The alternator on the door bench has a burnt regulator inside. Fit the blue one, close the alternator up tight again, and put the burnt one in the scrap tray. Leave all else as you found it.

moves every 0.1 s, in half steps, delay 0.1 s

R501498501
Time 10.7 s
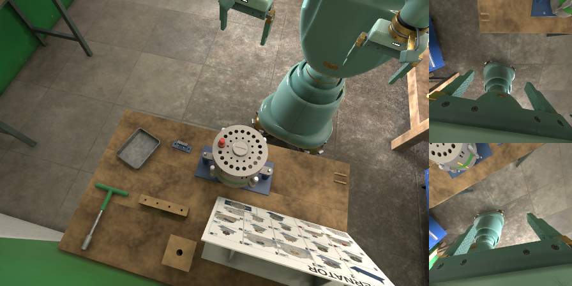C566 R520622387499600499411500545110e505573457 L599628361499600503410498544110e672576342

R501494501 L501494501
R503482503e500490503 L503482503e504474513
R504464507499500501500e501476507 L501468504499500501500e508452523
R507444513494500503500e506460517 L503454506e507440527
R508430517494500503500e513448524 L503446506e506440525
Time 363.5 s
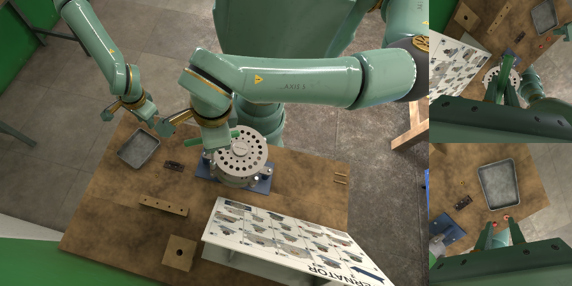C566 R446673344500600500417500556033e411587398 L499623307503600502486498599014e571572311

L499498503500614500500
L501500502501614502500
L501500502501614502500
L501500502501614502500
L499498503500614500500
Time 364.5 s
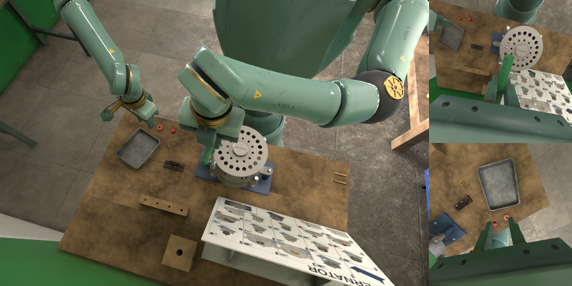C566 R446673344500600500417500556033e411587398 L503623303502600497594497466014e568590312

L503500501501614502500e503502498
L501498502501614502500e502500499
L501498502503614501500e500500500
L500498500502612499500e498498501
L500498500500612500500
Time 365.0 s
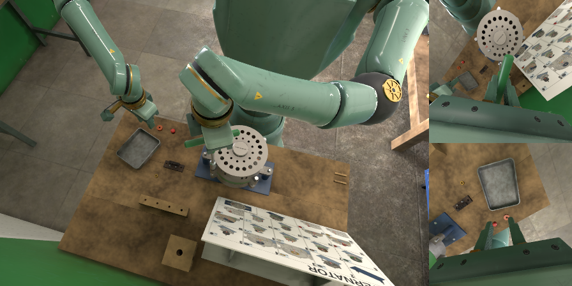C566 R446673344500600500417500556033e411587398 L500623300498600498518498402014e568590312

L501498502500614500500
L500496500501598502500
L500492500503556501500
L500488500
L501486502500490500500
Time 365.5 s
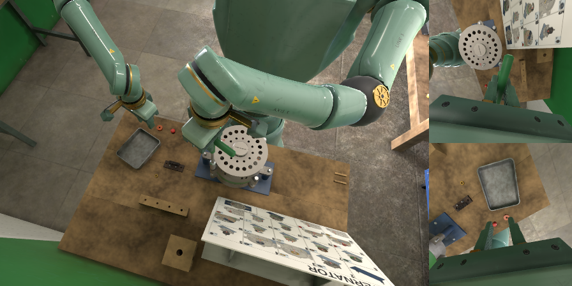C566 R446673344500600500417500556033e411587398 L498623301497600500438499421014e566594313

L501492502498448501500
L501496502500410500500
L501498502500390500500
L501498502500386500500
L501498502500386500500
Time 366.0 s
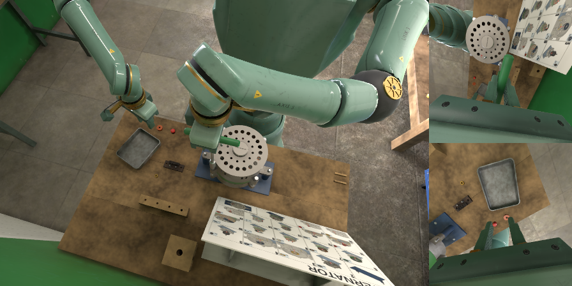C566 R446673344500600500417500556033e411587398 L499621300498600499487499401014e568588312

L501496502500386500500
L501496502500386500500e508472497
L501496502498386501500
L499498503500388500500
L500498500500388500500
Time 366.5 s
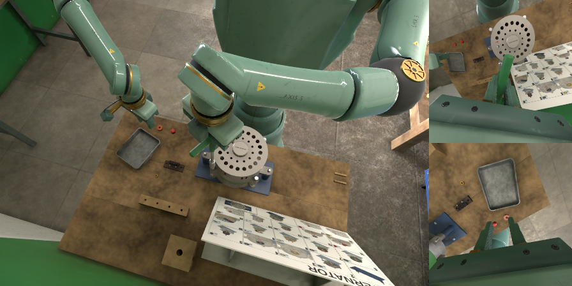C566 R446673344500600500417500556033e411586398 L502621302500600497579499438014e571580311

L500496500500386500500
L500496500500384500500
L501498502500386500500
L501498502500388500500
L501496502500386500500
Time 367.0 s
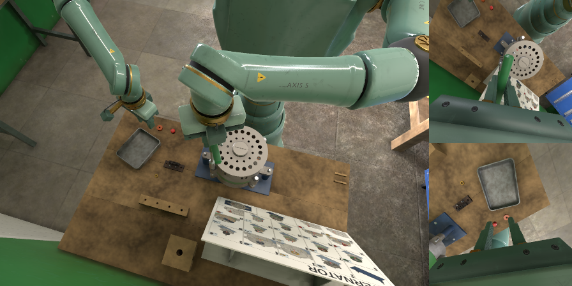C566 R446673344500600500417500556033e411586398 L503621305502600498594499535014e572570312

L500496500500386500500
L500496500500386500500
L500498500500388500500
L502498499500388500500
L502498499500386500500
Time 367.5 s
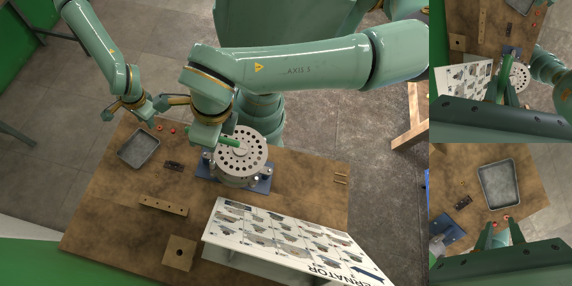C566 R446673344500600500417500556033e411586398 L500621307503600501518499598014e571561314

L501498502500386500500e495486508
L501498502500386500500e497498502
L501498502500388500500e500502500
L502498499500392500500e503500501
L501496502500404500500e502502499
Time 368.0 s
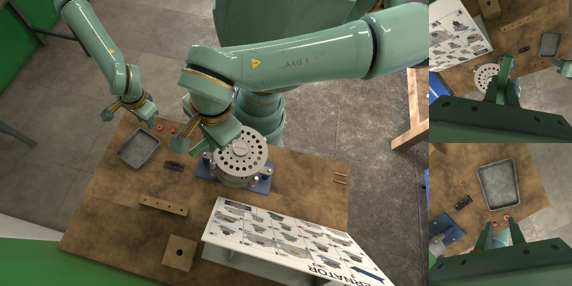C566 R446673344500600500417500556033e411587398 L497621306501600503425499566014e570558316

L501496502500418500500
L501498502500438500500e502502499
L501498502500458500500
L501498502500480500500
L501498502500494500500
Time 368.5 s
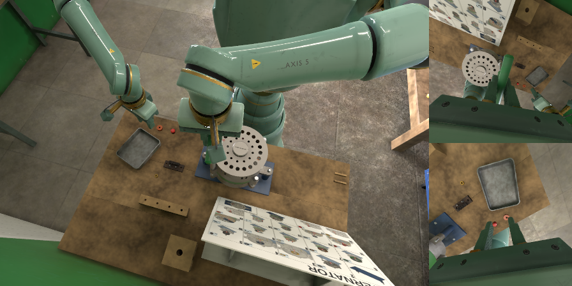C566 R446673344500600500417500556033e411586398 L496621304499600503400499506014e570558316

L501498502
hold
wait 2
L500500500
L500504500
L502508499
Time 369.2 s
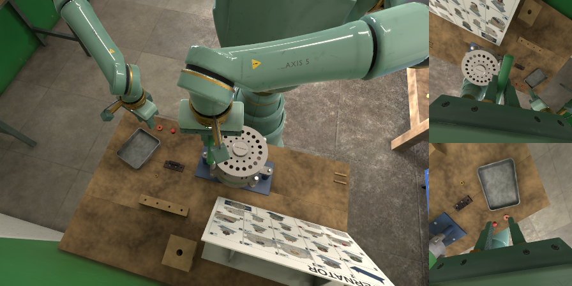C566 R446673344500600500417500556033e411586398 L496621304499600503400499503014e570558316

L502510499
L501506502498528501500
L501502502498572501500
L500498500500602500500
L500498500500612500500
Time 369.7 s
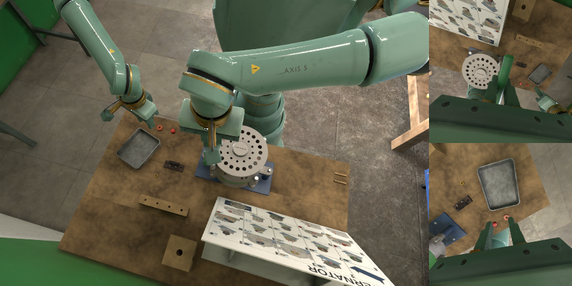C566 R446673344500600500417500556033e411586398 L496623305499600502403499526014e570561315

L500498500500614500500
L500498500500614500500
L500498500500614500500
L501500502500614500500
L501500502498614501500
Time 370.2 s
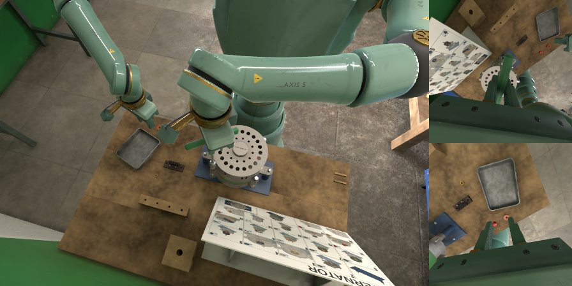C566 R446673344500600500417500556033e411586398 L498623307502600503472498596014e571571312

L501500502500614500500
L500500500500614500500
L500500500500612500500
L501500502498614501500
L501500502498614501500
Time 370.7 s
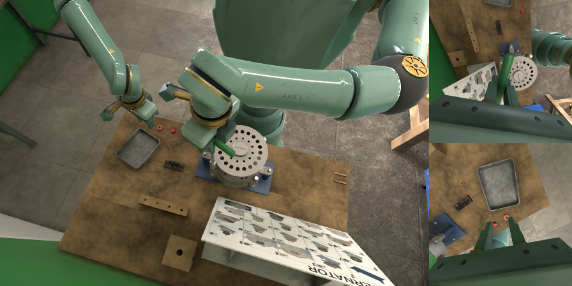C566 R446673344500600500417500556033e411586398 L502623306504600500568498573014e571580311

L501500502500614500500
L500500500500614500500
L500500500501614502500
L503498501501612502500
L501498502499614503500e497520502
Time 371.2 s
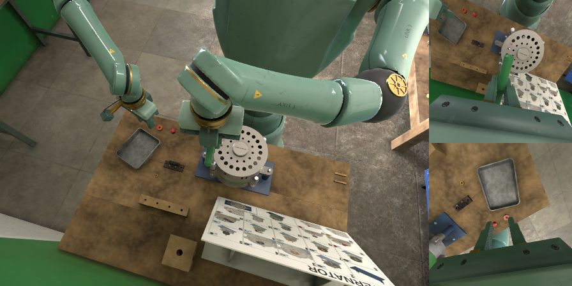C566 R446673344500600500417500556033e411586398 L503623303502600497598498479014e569589312

L501498502498614501500e500506500
L500498500500614500500e500500500
L500498500500614500500e500498500
L500498500500614500500e500496500
L501498502500614500500
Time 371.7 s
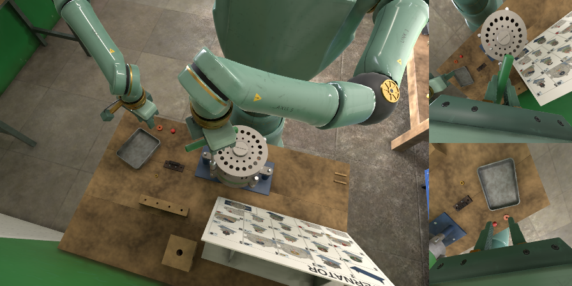C566 R446673344500600500417500556033e411587398 L501623300499600498533498406014e568591312

L501498502501614502500
L500500500500614500500
L500496500500584500500
L501492502500540500500
L503488501501510502500
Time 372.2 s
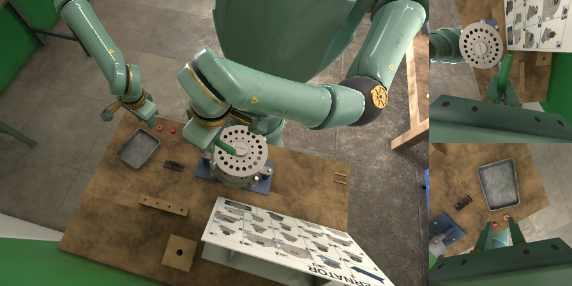C566 R446673344500600500417500556033e411587398 L498623301498600500442498419014e566595314

L503488501501480502500
L501492502500436500500
L501496502500402500500
L501498502500390500500
L501498502500388500500
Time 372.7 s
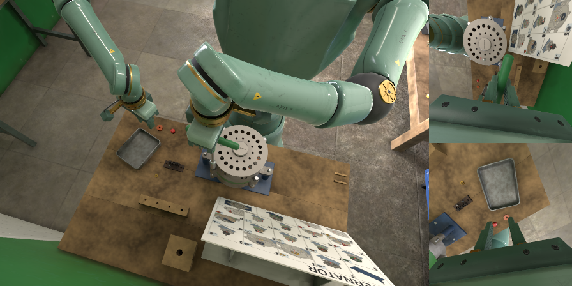C566 R446673344500600500417500556033e411587398 L499622300497600499473498404014e568591312

L501498502500386500500
L499498503500386500500
L500496500500388500500e508474497
L500496500500386500500
L500496500500386500500
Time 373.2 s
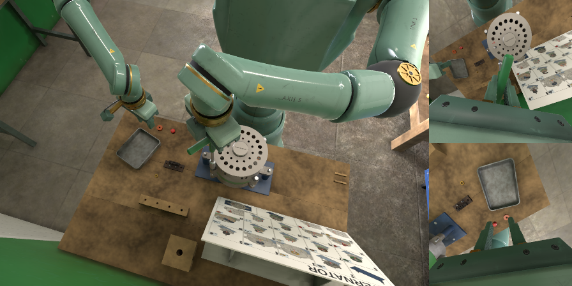C566 R446673344500600500417500556033e411587398 L502622301500600497569498427014e570582311

L501496502500386500500
L501496502500388500500
L501498502500388500500
L500498500500386500500
L500498500500386500500
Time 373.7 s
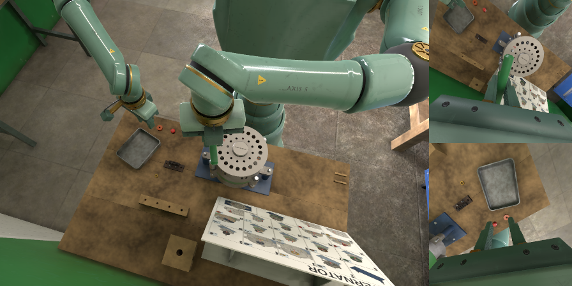C566 R446673344500600500417500556033e411587398 L503621304502600498598498522014e572573311

L500496500500386500500
L501496502500388500500
L501498502500388500500
L501498502500386500500
L502498499500386500500
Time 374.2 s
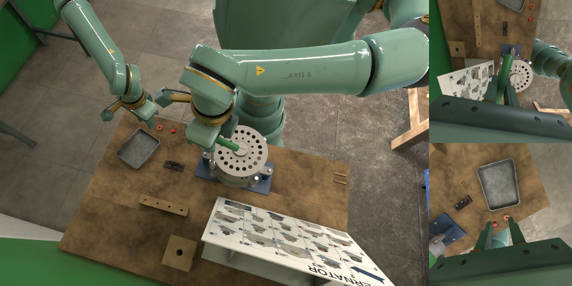C566 R446673344500600500417500556033e411587398 L501622307503600501532498595014e572563313

L502498499500386500500
L502498499500386500500e495480510
L501496502500386500500e496492505
L501498502500388500500e497502499
L501498502500394500500e501506497
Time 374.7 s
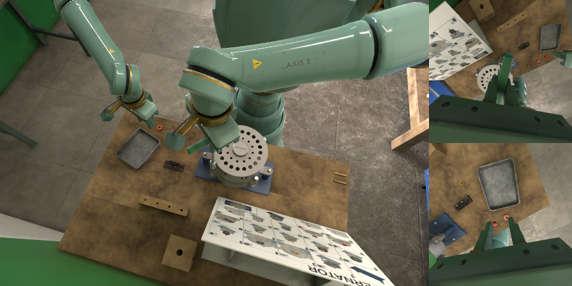C566 R446673344500600500417500556033e411587398 L497622306501600503435499576014e570557316

L503498501500408500500
L503498501500426500500e501496502
L500498500500444500500
L500498500500466500500e502504499
L501498502500484500500
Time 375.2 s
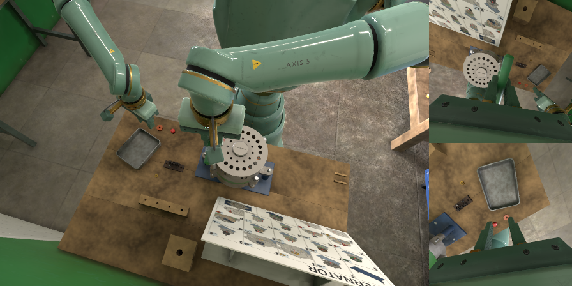C566 R446673344500600500417500556033e411586398 L496622304499600503401499510014e570557317

L501498502
hold
hold
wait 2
L501500502
L498504501
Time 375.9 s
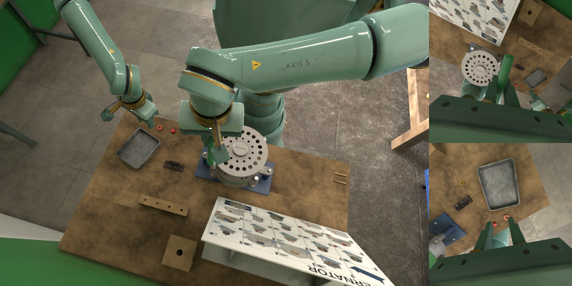C566 R446673344500600500417500556033e411587398 L496622303499600503400499503014e570558316

L498508501
L498508501499504503500
L501504502499540503500
L499500503500584500500
L498500501500608500500
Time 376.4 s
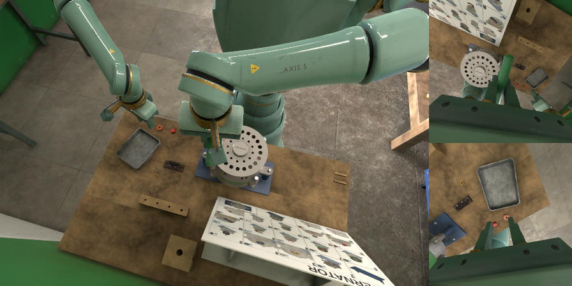C566 R446673344500600500417500556033e411587398 L496623304499600503401498514014e570560316

L500500500501614502500
L500500500501614502500
L500498500501612502500
L498498501498614501500
L498500501499614503500
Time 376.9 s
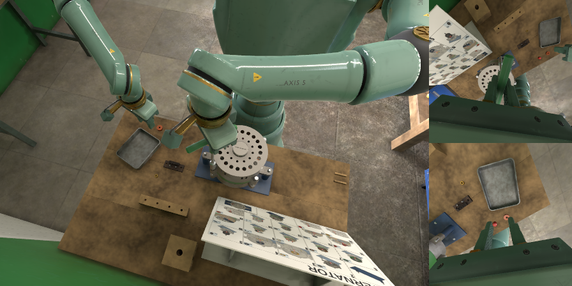C566 R446673344500600500417500556033e411587398 L498623307502600503459498591014e571569312

L500500500499614503500
L500500500499612503500
L499500503499614503500
L499498503498614501500
L499498503499612503500
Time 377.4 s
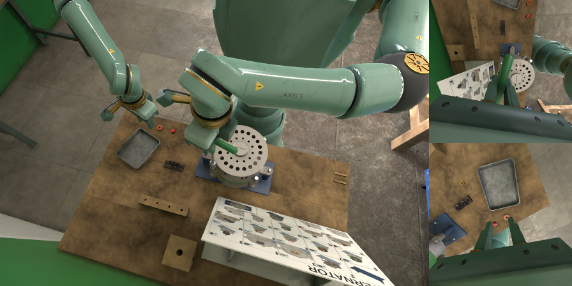C566 R446673344500600500417500556033e411587398 L501623307503600500557498582014e571579311

L500500500501612502500
L500500500499614503500
L501500502499614503500
L500500500499614503500
L498500501499614503500
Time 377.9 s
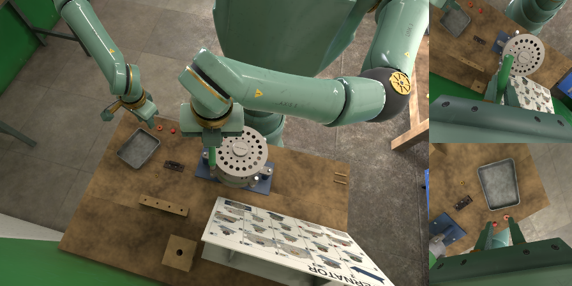C566 R446673344500600500417500556033e411587398 L503623304502600497600498494014e569587311

L498500501499614503500e495516503
L498500501499614503500e500502500
L500498500501612502500e500502500
L500498500499614503500e499502498
L500498500499614503500e501498497
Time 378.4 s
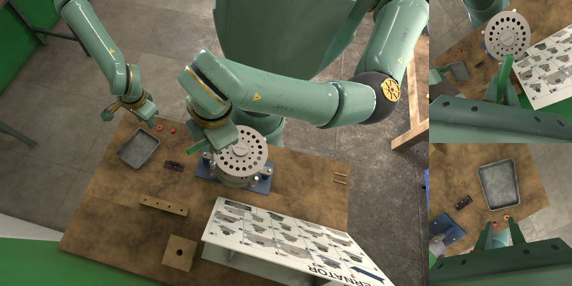C566 R446673344500600500417500556033e411586398 L501624301499600497546498411014e568591312

L500498500499614503500
L500498500501614502500
L498498501501610502500
L498494501499572503500
L499490503499528503500
